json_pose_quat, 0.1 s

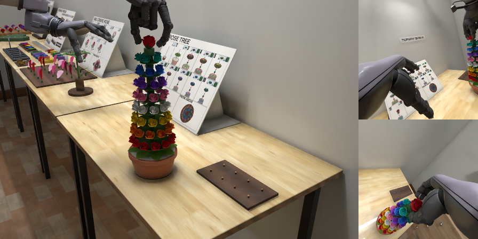R 489 -363 343, -1 0 -100, 53 -85 0, 44, tips 15 17 125, 23 76 126, 5 77 126, -11 40 66, -27 37 59. L 497 34 258, 31 -59 -75, -76 32 -56, 96, tips 15 12 123, 26 -105 124, 5 -106 125, -16 -106 122, -40 -102 103. Base. Camera 118 -1032 468, 52 76 -39, 83 -56 0
{"right": {"position": [0.489, -0.363, 0.343], "rotation": [0.001, 0.961, 0.275, -0.007], "gripper": 0.044, "thumb": [0.015, 0.017, 0.125], "index": [0.023, 0.076, 0.126], "middle": [0.005, 0.077, 0.126], "ring": [-0.011, 0.040, 0.066], "little": [-0.027, 0.037, 0.059]}, "left": {"position": [0.497, 0.034, 0.258], "rotation": [0.014, 0.464, -0.811, 0.355], "gripper": 0.096, "thumb": [0.015, 0.012, 0.123], "index": [0.026, -0.105, 0.124], "middle": [0.005, -0.106, 0.125], "ring": [-0.016, -0.106, 0.122], "little": [-0.040, -0.102, 0.103]}, "base": [0.000, 0.000, 0.000]}

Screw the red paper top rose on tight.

{"right": {"position": [0.489, -0.361, 0.343], "rotation": [-0.001, 0.916, 0.402, -0.003]}, "left": {"position": [0.496, 0.034, 0.257]}}
